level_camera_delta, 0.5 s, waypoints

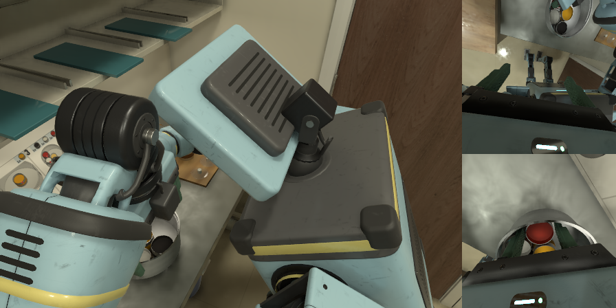R -257 673 460, 0 100 0, -61 0 79, 59. L -94 376 290, 6 98 20, 32 -21 92, 110. Base. Camera 1582, 2 63 78, 100 -4 0

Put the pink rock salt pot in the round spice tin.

R500473499500500500501 L500500500 B500500500
